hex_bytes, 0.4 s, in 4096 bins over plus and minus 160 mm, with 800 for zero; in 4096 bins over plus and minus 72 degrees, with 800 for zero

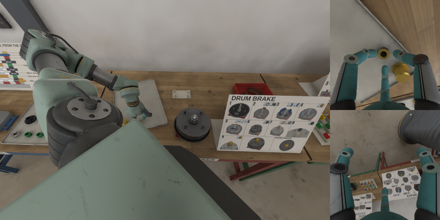R 524 220 -147, 0 100 0, -67 0 74, 142, tips 0 -82 147, 71 41 147, -71 41 147. L -150 631 391, 0 100 -1, -2 -1 -100, 42, tips 0 29 147, 25 -14 147, -26 -15 147. Base. Head 48 54. Camera 679, 0 81 59, 100 0 0

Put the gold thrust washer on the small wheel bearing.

8008008008008008000008008008008008008008008008008097F68357FD800743B41800800800800800800800800800800800800800800
